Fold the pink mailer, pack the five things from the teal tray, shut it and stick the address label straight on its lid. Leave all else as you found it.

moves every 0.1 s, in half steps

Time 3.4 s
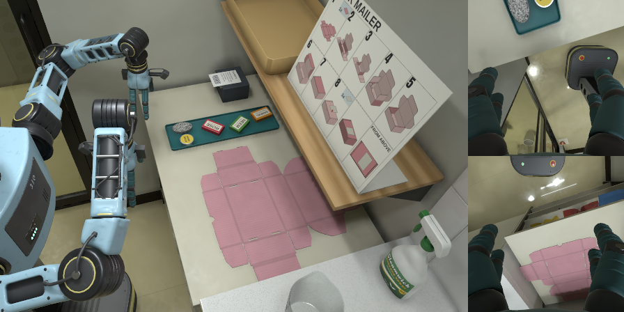C551 R444698388500600499497501600112t519434631i519566631m481566631r481434631e441677319 L437724482501600501503501400112t519566631i519434631m481434631r481566631e369701499

R497500496 L499498497
B501500505
B503500519
R498498499 B507500537
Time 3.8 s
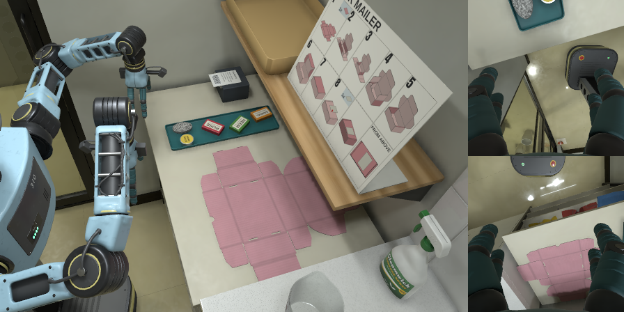C551 R444698390500600500493500600112t519434631i519566631m481566631r481434631e443677321 L434724485501600501507501400112t519566631i519434631m481434631r481566631e367701499

L497500501 B510501552
B511501561
B511501563
B511500560
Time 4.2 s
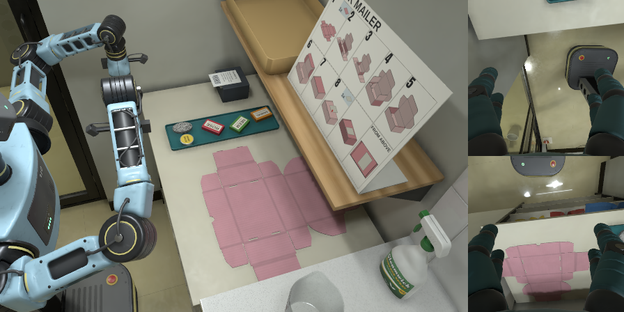C551 R444698407500600499476501597112t519434631i519566631m481566631r481434631e455677337 L417724498500600501525500403112t519566631i519434631m481434631r481566631e349701499

B510500551
B507500537
B503500519
hold
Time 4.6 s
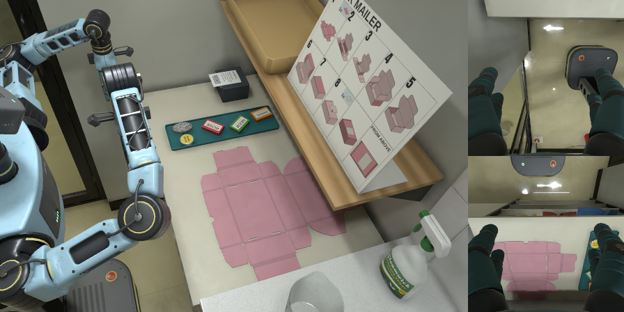C551 R443698415500600499467501594112t519434631i519566631m481566631r481434631e461677349 L407724503500600501533500406112t519566631i519434631m481434631r481566631e337701497

hold
hold
hold
hold
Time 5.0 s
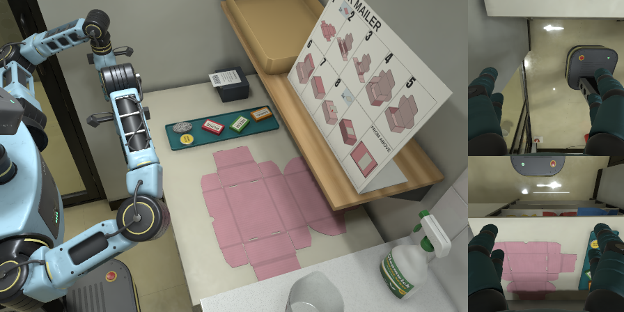C551 R443698414500600499467501594112t519434631i519566631m481566631r481434631e461677348 L407724502500600501533501406112t519566631i519434631m481434631r481566631e338701497

hold
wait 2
L503500495498500499500
L510504487492500494500
L521508474484502488500
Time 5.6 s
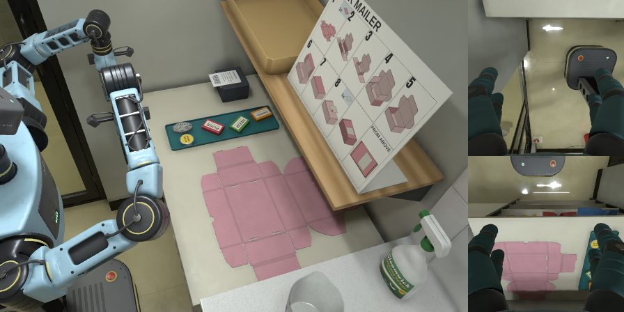C551 R443698414500600499467501594112t519434631i519566631m481566631r481434631e461677348 L408724502501600499533499406112t519566631i519434631m481434631r481566631e338701497

L532510460475502482500
L543510445465502475500e499518497
L556506429455502468500e501526498
L569498415444498460500e499532497
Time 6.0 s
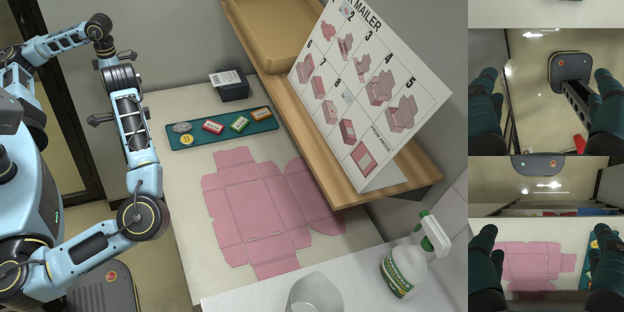C551 R443698414500600499467501594112t519434631i519566631m481566631r481434631e461677348 L415726493514597482530478407112t519566631i519434631m481434631r481566631e338703497

L579484402432496457500e499534497
L585464394420492454500e502540496
L591440390408486450500e511542496
L596414395397480451500e515548496
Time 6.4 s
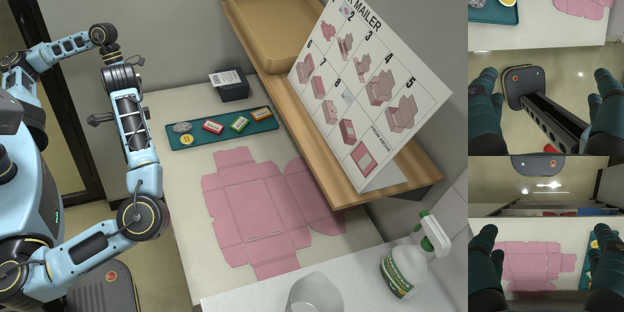C551 R443698414500600499467501594112t519434631i519566631m481566631r481434631e461677349 L431721475537575445522435427112t519566631i519434631m481434631r481566631e339708497

L598388409386476455500e521550497
L599368431377472462500e528554498
L598358460369468474500e537554497
L600360490363466486500e544556496
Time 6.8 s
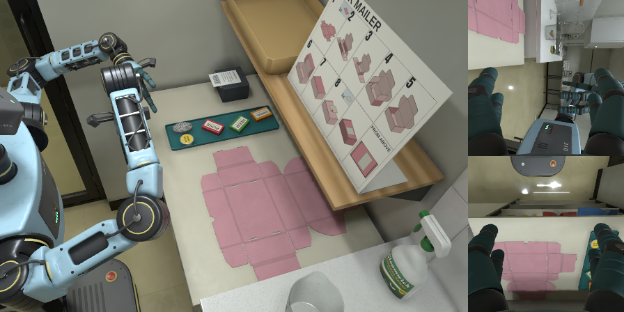C551 R443698414500600499467501594112t519434631i519566631m481566631r481434631e461677349 L448699462559516421510401487112t519566631i519434631m481434631r481566631e343716497

L607378517358466502500e553556496
L616408535358470519500e561550498
L628448543360474538500e569542499
L635484537364478555500e577528501
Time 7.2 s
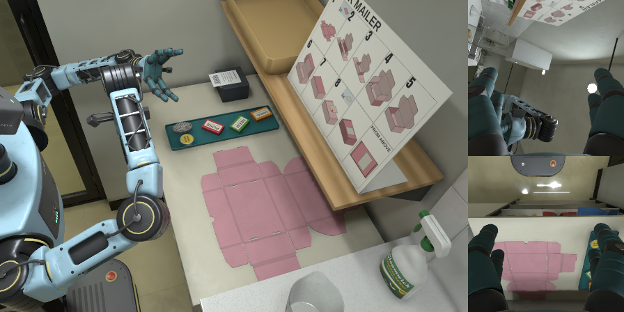C551 R443698414500600499467501594112t519434631i519566631m481566631r481434631e461677349 L468679467573463442513425564112t519566631i519434631m481434631r481566631e353723497

L632508520369486571500e578512504
L617524495379496584500
L595544463393506596500e569478508
L571572434412508607500
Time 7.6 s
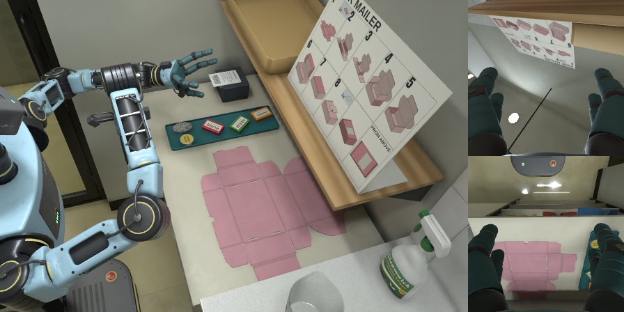C551 R443698414500600499467501594112t519434631i519566631m481566631r481434631e461677349 L489683470591469473528496596112t519566631i519434631m481434631r481566631e366723498

L545606419440506613500
L518628429471498613500e550448510
L494636457497488605500e542446509
L474630490516480594500e537448506
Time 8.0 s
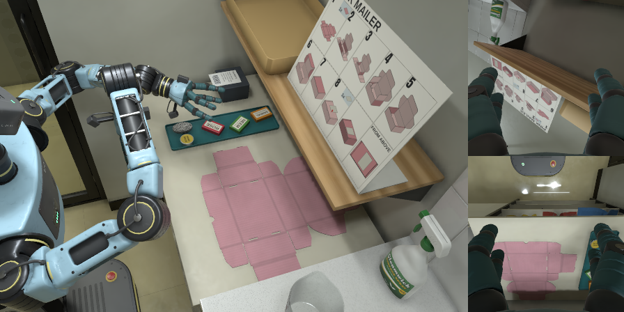C551 R443698414500600499467501594112t519434631i519566631m481566631r481434631e461677349 L495704459594522476515536592112t519566631i519434631m481434631r481566631e375716500

L458614514524474584500e531452506
L448594531527472575500e530458501
L442574539527472564500e524462500
L441556541527472555500e520466500
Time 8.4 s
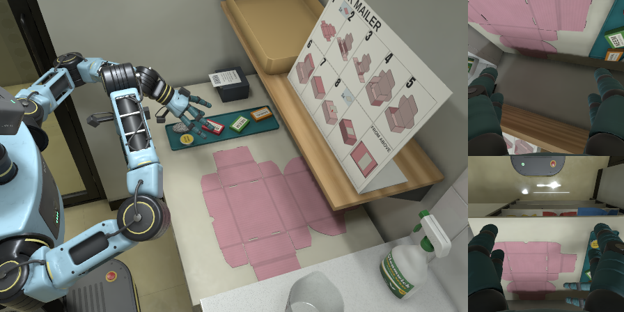C551 R443698414500600499467501594112t519434631i519566631m481566631r481434631e461677349 L486724463577563495487524596112t519566631i519434631m481434631r481566631e378708501

L444542540524474547500e518470500
L451528534521478539500e519474498
L460518528517482530500e517482497
L473510520513488519500e512488497
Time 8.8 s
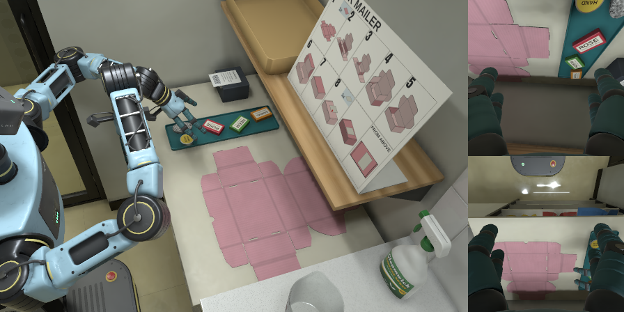C551 R443698414500600499467501594112t519434631i519566631m481566631r481434631e461677349 L477730471560579513470507595112t519566631i519434631m481434631r481566631e380704501

L484504510508492511500e507492499
hold
hold
hold
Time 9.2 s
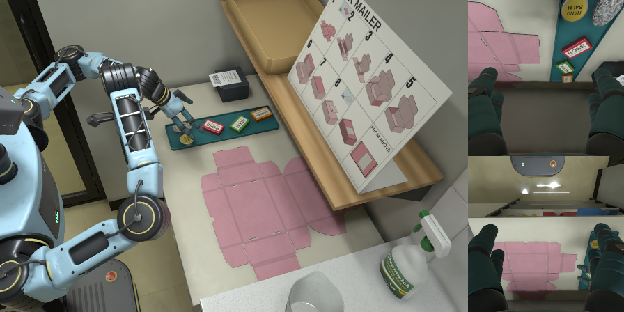C551 R443698414500600499467501594112t519434631i519566631m481566631r481434631e461677349 L475731472555581518466502594112t519566631i519434631m481434631r481566631e381702501

hold
hold
L497496496
L498496495
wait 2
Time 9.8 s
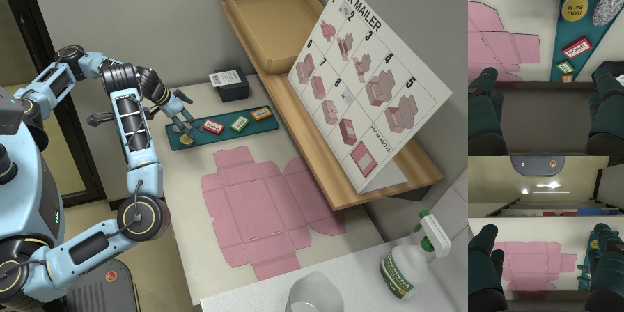C551 R443698414500600499467501594112t519434631i519566631m481566631r481434631e461677349 L474731472555581518466502594112t519566631i519434631m481434631r481566631e381702501

hold
R531514472509530495500e515484445
R564528448515562492500e521464390
R592538426520586490500e523466358
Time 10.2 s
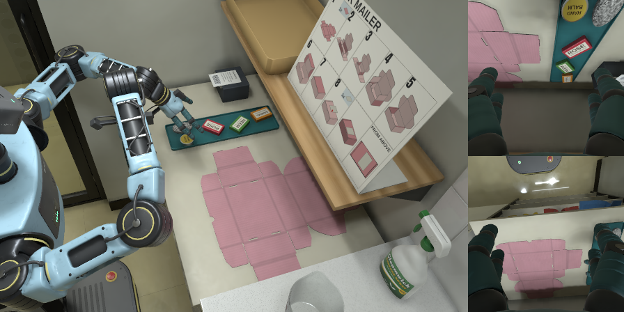C551 R447700411503600503481498598112t519434631i519566631m481566631r481434631e463674341 L474731472555581518466502594112t519566631i519434631m481434631r481566631e381702500

R600538419525592490500t500506500i500494500m500494500r500506500e517486364
R601538422525594490500t500512500i500488500m500488500r500512500e513508378
R599540425523594489500t500512500 L500500500t500494500i500506500m500506500r500494500
R599542430523594489500t500511500i500489500m500489500r500511500 L513502501t500488500i500512500m500512500r500488500
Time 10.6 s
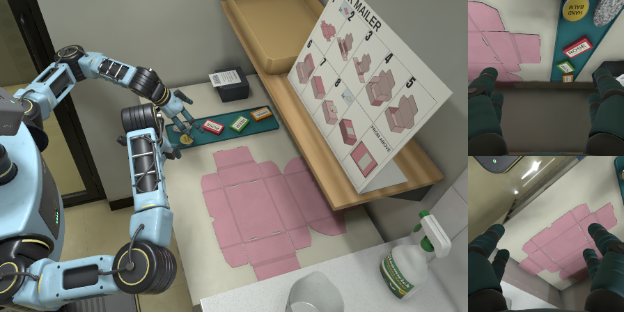C551 R465707399513598513534483592096t519444631i519557632m481557632r481443632e466674319 L475731472555581518466502594112t519565631i519435631m481435631r481565631e381702501

R601542431523594489500t500511500i500489500m500489500r500511500 L531506499502500496500t500488500i500512500m500512500r500488500
R602544433521594488500t500511500i500489500m500489500r500511500 L565514498502500492500t500489500i500511500m500511500r500489500
R605544437523592489500t500511500i500489500m500489500r500511500 L596522499502502490500t500489500i500511500m500511500r500489500
R608544445527590489500t500511500i500489500m500489500r500511500e492526446 L615526501503502488500t500489500i500511500m500511500r500489500
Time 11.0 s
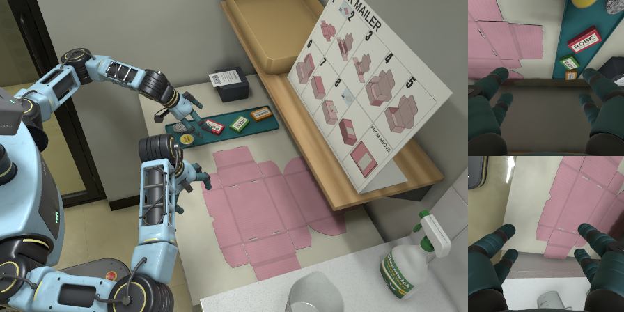C551 R482715388527595515576469558072t519457631i519545632m481545632r481455632e465679305 L484733472558580518467502594085t519550631i519449631m481449631r481551631e388704498

R612546451533588491500t500511500i500489500m500489500r500511500e493530450 L621530502506502487500t500489500i500511500m500511500r500489500
R613544458543586494500t500511500i500489500m500489500r500511500e492536452 L623530502505500485500t500489500i500511500m500511500r500489500
R612542464551582495500t500512500i500489500m500489500r500511500e493544455 L623530502505500485500t500489500i500511500m500511500r500489500
R614542470555580495500t500512500i500488500m500488500r500512500e493546459 L623530502505500485500t500489500i500511500m500511500r500489500
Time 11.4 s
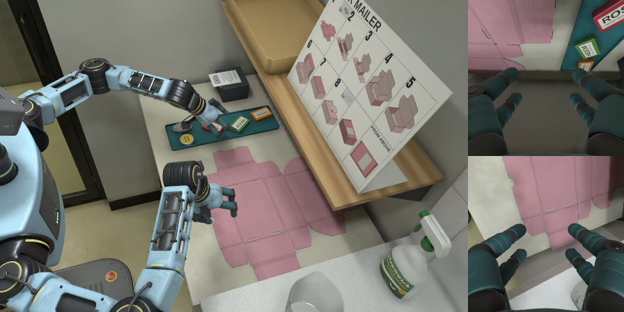C551 R502722381539590519591460505046t519470632i519533632m481533632r481467632e464685297 L506738473563575520467502595059t519536631i519461631m481461631r481539632e401708491

R617542473558578494500t500513499i500488499m500488499r500512499e495546469 L621528502506502483500t500488500i500512500m500512500r500488500
R618542478558578494500t500513499i500487499m500487499r500513499e498542481 L610528501507502486500t500488500i500512500m500512500r500488500
R619542483558578494500t500506500i500487500m500487500r500513500e504540497 L595524500506502487500t500487500i500512500m500512500r500488500
R618540489558578494500t500505500i500495500m500495500r500505500e508538511 L563514499502500490500t500487499i500513499m500513499r500487499
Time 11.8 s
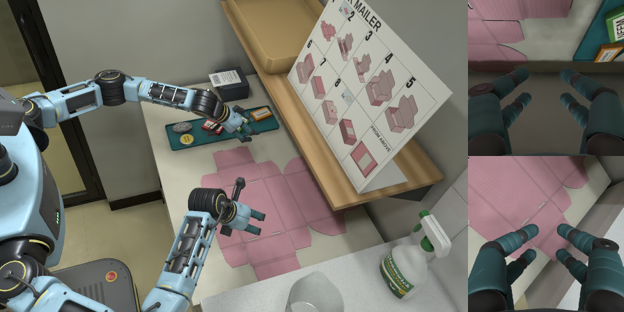C551 R523730378551582527580466451018t519485631i519519631m481519631r481481631e464692293 L526743474568570521468502595032t519522632i519474632m481474632r481526632e414709481

R619540492558578494500i500495500m500495500r500505500 L531506499t500494499i500513499m500513499r500487499
R618540494559578492500t500503499i500496498m500496498r500504498 Lt500495500i500506500m500506500r500494500
R620542494556576493500t500507497i500489496m500489496r500511496 Li500505500m500505500r500495500
R624544494543558494500t500502499i500497499m500497499r500503499 L497498501501500498500t500497500i500503499m500503499r500497499
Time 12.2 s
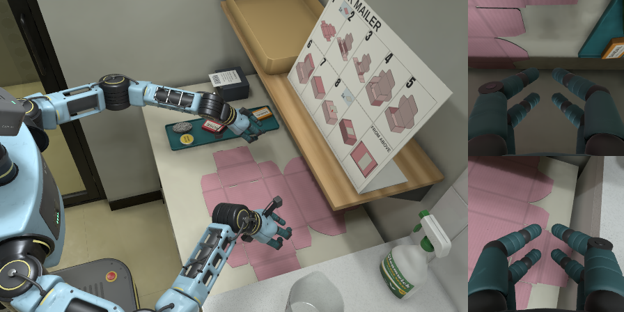C551 R544736376565571526547488413008t519488630i519513630m481513630r481487630e466698298 L530744473570568522468502595014t519514631i519484631m481484631r481516631e416710478

R624542494529536496500t500505499i500492498m500492498r500507498e523528577 Lt500492497i500513495m500513495r500487495
R588530495513518495500t500496502i500504502m500504502r500496502e516516560 Lt500499500i500502500m500502500r500498500
R545514499t500501500i500498500m500498500r500502500e509510537 Lt500501501
R513502501t500496501i500505502m500505502r500496502
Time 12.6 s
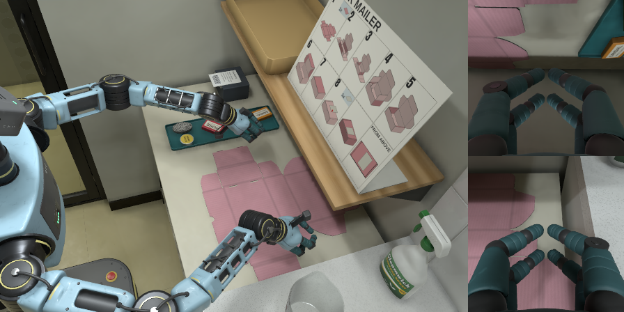C551 R561742375570568523532499405005t519489630i519510630m481510630r481490630e469702307 L530744474570568522468502595005t519511631i519490630m481490630r481510630e416710478

Rt500498501 Lr500503501
Lt500501500
hold
L498500499
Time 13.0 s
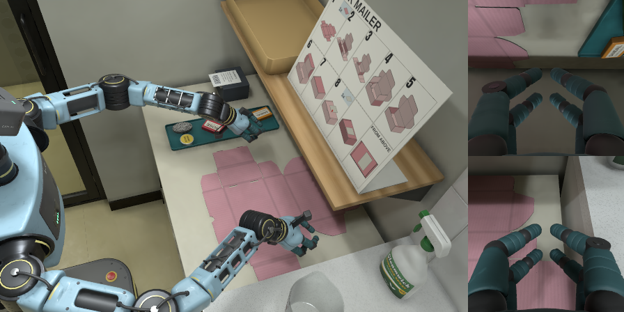C551 R562742376571567523532499405010t519487631i519513631m481513631r481488631e469702308 L530744474570568522468502595009t519513631i519488631m481488631r481513631e416710478

hold
R495496502 L497500501
hold
hold
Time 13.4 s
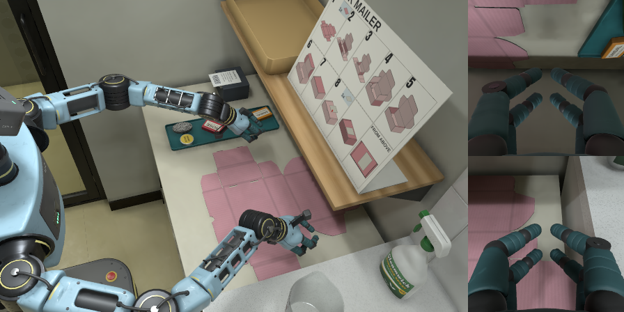C551 R561742376571567523532498405010t519487631i519513631m481513631r481487631e469702308 L530744474570568522468502595009t519513631i519488631m481488631r481513631e416710478

hold
R507538499 L509538500
R518578500 L520578500
R522604501 L526604501
